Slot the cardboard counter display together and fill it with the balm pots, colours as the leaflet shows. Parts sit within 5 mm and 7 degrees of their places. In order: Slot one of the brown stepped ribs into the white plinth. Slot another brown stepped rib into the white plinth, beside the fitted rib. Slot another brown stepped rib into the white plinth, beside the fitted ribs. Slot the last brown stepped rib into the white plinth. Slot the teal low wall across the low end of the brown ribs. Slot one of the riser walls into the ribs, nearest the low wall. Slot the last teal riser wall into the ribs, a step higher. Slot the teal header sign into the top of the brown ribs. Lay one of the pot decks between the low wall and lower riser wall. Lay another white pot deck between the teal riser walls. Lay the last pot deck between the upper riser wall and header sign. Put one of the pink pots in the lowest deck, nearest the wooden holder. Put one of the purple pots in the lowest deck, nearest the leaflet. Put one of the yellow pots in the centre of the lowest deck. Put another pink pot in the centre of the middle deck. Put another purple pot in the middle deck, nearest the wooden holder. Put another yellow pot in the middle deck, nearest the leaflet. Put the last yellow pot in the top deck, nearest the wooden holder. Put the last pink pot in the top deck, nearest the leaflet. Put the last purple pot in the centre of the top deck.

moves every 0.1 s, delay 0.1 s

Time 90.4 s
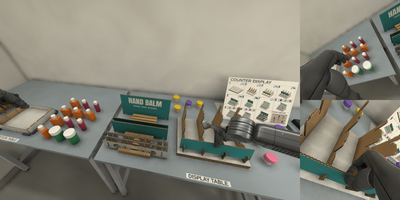C538 R584631329501598482534516593000t516539624i517554626m506545563r490543556l478541551e634561264 L389568315500600500506500400096t515512623i521394624m504394625r487393622l472396602e364549223 E497539

R499501496495500501500
R500504497495500501500
R500506499495500501500
R500507500496500501500
R501507500496500501500
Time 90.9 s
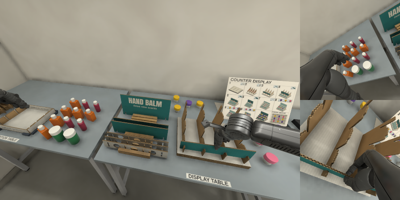C538 R583632327500597475533524591000t516538624i517553625m506545563r490543556l478541551e634562266 L389568315500600500506500400096t515512623i521394624m504394625r487393622l472396602e364549223 E497539

R501507500496500501500
R500506500496500501500
R500506500496500501500
R500504500497500501500
hold
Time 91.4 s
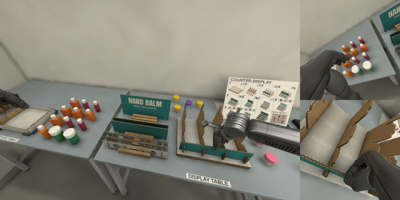C538 R583636327498595468533531589000t516538624i517553625m506545563r490543556l478541551e633563268 L389568315500600500506500400096t515512623i521394624m504394625r487393622l472396602e364549223 E497539

hold
Rt500510497i501492497
Rt500505499i500496499
Rt500499500i500501500
hold
Rt500499500i500502500
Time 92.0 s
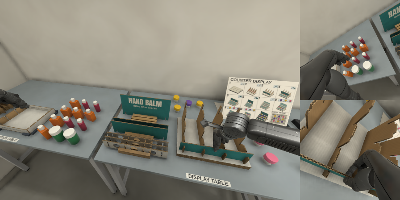C538 R583636327498594467533532589000t516537625i516554626m506545563r490543556l478541551e632563268 L389568315500600500506500400096t515512623i521394624m504394625r487393622l472396602e364549223 E497539

Rt500498500i500502500
Rt501496500i500504500
Ri500504500
Rt500499500i499504500m500500502r500498504l500499503
Rm500499507
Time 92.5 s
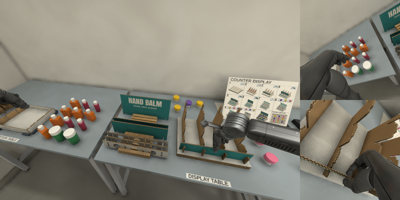C538 R583636327498594467533532589004t516532625i517558625m506545563r490543556l478541551e632563268 L389568315500600500506500400096t515512623i521394624m504394625r487393622l472396602e364549223 E497539

Rm500500505r500498507l501498506
R500496500m500500503l500499504
R501490500m500500502r500500504l500500502
R501484500m500500502r500500502l500500502
R500480500m500500502r500500502l501499502
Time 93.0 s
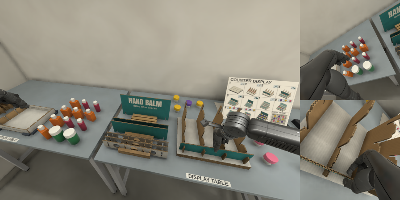C538 R583635327498594467533532589005t516533625i516560625m507544569r490541563l478540557e633563268 L389568315500600500506500400096t515512623i521394624m504394625r487393622l472396602e364549223 E497539

R500484501m500500502l501499502
R500492501m500500502r500500501
Rm500500502l500500501
Rm500500502
hold
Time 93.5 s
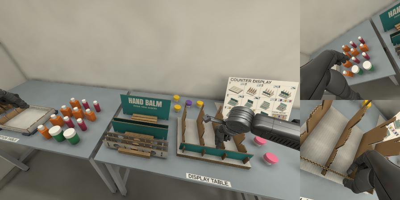C538 R583629327498594467533532589004t516533625i516560625m507544573r490541566l479539559e633561267 L389568315500600500506500400096t515512623i521394624m504394625r487393622l472396602e364549223 E497539

Ri500501500
R500499500t499493501i500510502m499500507
Rt499479502i500524503m499504525
Rt499465500i502534500m497534546
Rt500464497i506533497m497558542
Rt500475496i506522496m501553522
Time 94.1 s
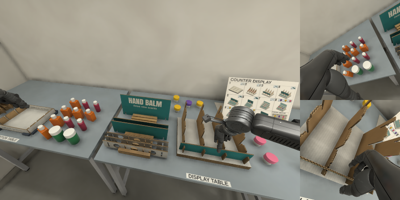C538 R583629327498594467533532589055t515506627i517590628m502561614r490541566l479539559e633561267 L389568315500600500506500400096t515512623i521394624m504394625r487393622l472396602e364549223 E497539

Ri506510497m504531503
Rm503511499
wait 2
Rm500501500
hold
R499499501t500506501i500501499m500497500
R491489504503498497500t500512501i500495499m500491500e497495509
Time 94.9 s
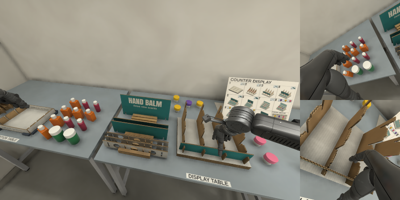C538 R583629327498594467533532589096t515488623i523601626m506606625r490541566l479539559e633561267 L389568315500600500506500400096t515512623i521394624m504394625r487393622l472396602e364549223 E497539

R479477509507496494500t500515501i500492499m500487500e492496519
R464470516508496494500t500513500i500492499m500487500e485497533
R452471521508496495500t500512500i500491500m500488500
R443475525507496497500t500514500i500488500m500488500
R439480526506496498500t500514500i500488500m500488500
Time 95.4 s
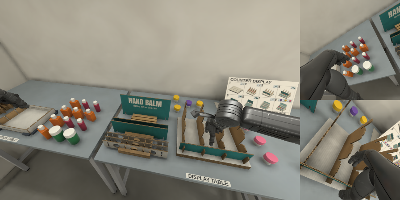C538 R571618334507597477530520593068t515507624i523591625m506589625r490541566l479539559e627560279 L389567315500600500506500400096t515512623i521394624m504394625r487393622l472396602e364549223 E497539

R437486526505497500500t500512500i500489500m500488500
R436490525504497501500t500509500i500488500m500488500e452499547
R435494525503497503500t500509500i500488500m500488500e448501542
R436498525502497504500t500509500i500488500m500488500e447501536
R436504525502498504500t501500500i500499500m500499500
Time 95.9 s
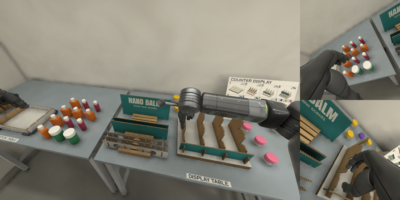C538 R538612347508599485524512596031t515525624i523570626m506570625r490541566l479539559e604560304 L389567315500600500506500400096t515512623i521394624m504394625r487393622l472396602e364549223 E497539

R436507525502498505500t501505499i500497499m500497499r500500499l500501499
R437511523501498505500t500503500i500495500m500496500r500500501l500501500
R439514523501498506500i500495500m500496500r500500501e446511515
R443517521501498505500t499500500i500499500m500500501e447509511
R450519518501499504500t500504499i500498499m500498499r500500499
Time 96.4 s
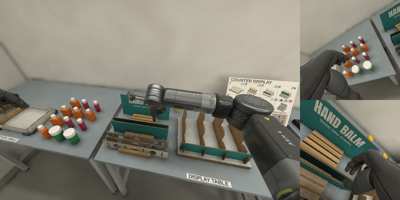C538 R505616359501599487520513597016t515531624i523562625m506562625r490541566l478540559e576564317 L389568315500600500506500400096t515512623i521394624m504394625r487393622l472396602e364549223 E497539

R462520514t500501500i500499500m500499500r500499500l501499500
R474519509t500502500i500499500
R487513505t501505498i500497499m500497499r500500498l500500498
R497505502t500500501i501500500m500499500r500501500l500500501
Rt500502500i500499500m500499500l500501500
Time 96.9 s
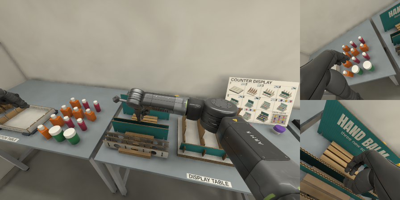C538 R487625366498599487519513597013t515533624i523561625m506561625r490540566l479539559e558569318 L389568315500600500506500400096t515512623i521394624m504394625r487393622l472396602e365549223 E497539

Rt500505499i499498500m500498499r500500498l500500499
R501499499500500500500t500498500i500501500m500501500r500499500l500500501
Rr500500501l500500501
Rm500502501
hold
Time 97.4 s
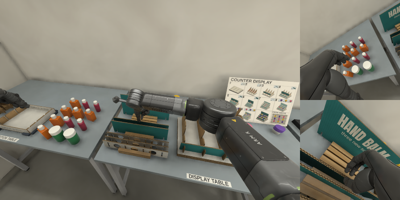C538 R487625366498599487519513597011t515535624i524560625m506560625r490540565l479539560e557569318 L389568315500600500506500400096t515512623i521394624m504394625r487393622l472396602e365549223 E497539

R502499499
R502502499
R502508498
R502512498
R501512498
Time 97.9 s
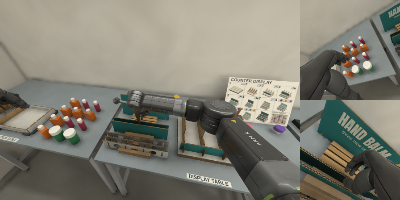C538 R487628366498599487519513597013t515533624i524561625m506561625r490540566l479539560e558570318 L389568315500600500506500400096t515512623i521394624m504394625r487393622l472396602e365549223 E497539

R501509499
hold
R501500499500500501500
hold
Rt500504500i500497500m500495500
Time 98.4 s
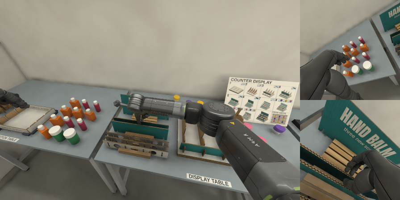C538 R487631366498599487519513597013t515533624i524561625m506561625r490540566l479539560e558572318 L389568315500600500506500400096t515512623i521394624m504394625r487393622l472396602e365549223 E497539

hold
Rt500504500i500496500m500495500
Rt500504500i500496500m500495500
Rt500504500i500496500m500495500
Rt500499500i500496500m500500499
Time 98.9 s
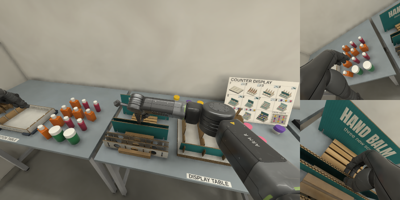C538 R487631366497599487519513597004t515537625i524556625m506555626r490540566l479539560e558572318 L389568315500600500506500400096t515512623i521394624m504394625r487393622l472396602e365549223 E497539

Ri500496500m500501499
Rt500502499m500499499
Rt500509498i499499499m500496499r500500499l500500499
Rt501515496i498498498m500493498r500500497l500500497
Rt502517494i498495497m499493497l501500497
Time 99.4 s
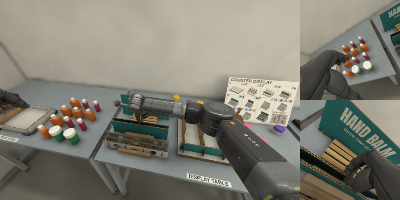C538 R487631366497599487519513597002t515537625i524554625m507554625r490541566l478539559e558572318 L389568315500600500506500400096t515512623i521394624m504394625r487393622l472396602e365549223 E497539

Rt502515495m499492497r500500497
R501497499m499492496r500500497l501501498
R501492499i499494498l500500498
R501486499502500500500t501514495r499500497l500500498
R501482498505500499500m499492496l500500498e501489502
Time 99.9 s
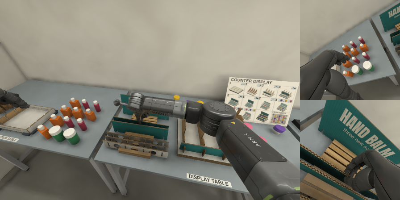C538 R487630366497599487519513597001t515538624i523554625m506554625r491540561l479540556e558572318 L389568315500600500506500400096t515512623i521394624m504394625r487393622l472396602e365549223 E497539

R501479498508500498500r500500497l500501498e503486502
R501473498510500498500
R501467498509500498500r500501498l500501498
R501458498
R501456499502500500500
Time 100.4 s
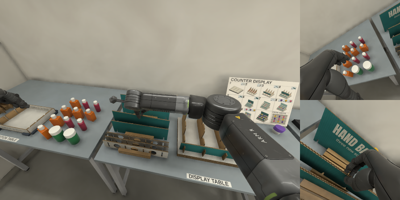C538 R487616366500600501519499598000t515539624i524554625m506554625r490541558l478541552e559566319 L389568315500600500506500400096t515512623i521394624m504394625r487393622l472396602e365549223 E497539

R501459500r500501499l500501499e498478502
R501470499e499482501
R501484499
R501495499m500492496r499501499
hold
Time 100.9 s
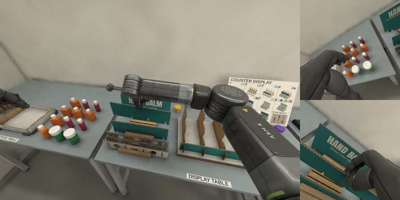C538 R487602366500600502519498598000t515539624i524554625m506554625r490542556l478542551e560557320 L389568315500600500506500400096t515512623i521394624m504394625r487393622l472396602e365549223 E497539

hold
hold
hold
R502499498
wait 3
R508492493499500500500
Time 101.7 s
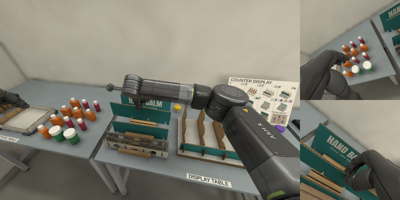C538 R487602366500600502519498598000t515539624i524554625m507554625r489542556l478542551e560557320 L389568315500600500506500400096t515512623i521394624m504394625r487393622l472396602e365549223 E497539

R516484487
R527478481497500500500
R535478476496500500500
R546480471496499500500
R554482469496499500500t501513496m499491496r500501500e552492489
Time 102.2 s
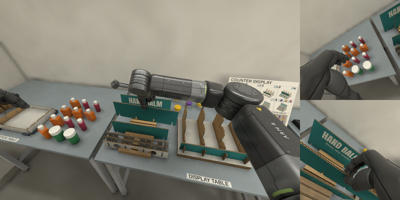C538 R496595359500600499518501598000t515539624i524554625m507554625r489543556l478542551e570554319 L389568315500600500506500400096t515512623i521394624m504394625r487393622l472396602e365549223 E497539

R560486470496500500500e557493482
R563489472497500500500e558497477
R565494474e560500470
R566499477498499499500e560502463
R567503481e560504456
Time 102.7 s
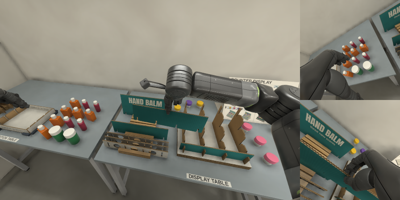C538 R525589344500600495518505598000t515538625i524554625m507553625r490543556l478542551e599552308 L389567315500600500506500400096t515512623i521394624m504394625r487393622l472396602e364549223 E497539

R568507484499499500500e558507448
R568512487500500500500e553506442
R566515491501500500500
R565518495502500500500
R562522498502499500500t501513495i499495498m498491495
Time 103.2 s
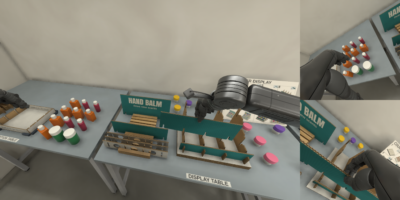C538 R555593337500600494517506598000t515538625i524554625m507553625r490543556l478542551e626555282 L389568315500600500506500400096t515512623i521394624m504394625r487393622l472396602e364549223 E497539

R554523501
R545523504501500499500
R532521507
R520517507
R510510505
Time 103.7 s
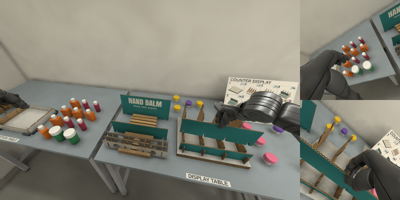C538 R583605338500600496516503599000t515538624i524555625m506553625r490543556l478542551e636557259 L389568315500600501506501400096t515512623i521394624m504394625r487393622l472396602e364549223 E497539

R504504502
hold
hold
hold
hold
hold
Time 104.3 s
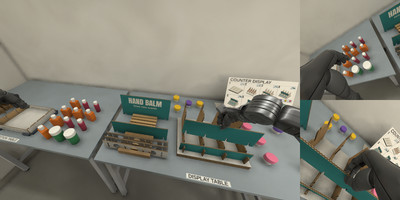C538 R586608339501600497516503599000t515538624i524555625m506553625r490543556l478542551e636557258 L389568315500600500506500400096t515512623i521394624m504394625r487393622l472396602e364549223 E497539

R498499502
hold
Rt500513496i499494498
hold
hold
R501503503501498501500
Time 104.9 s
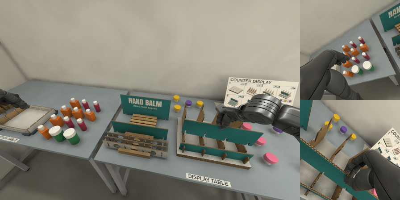C538 R586608339501600497516503599000t515538624i524554625m506553625r490543556l478542551e636557258 L389568315500600500506500400096t515512623i521394624m504394625r487393622l472396602e364549223 E497539

R502507506501496501500
R502508506501495501500
R501507506501495501500
hold
hold
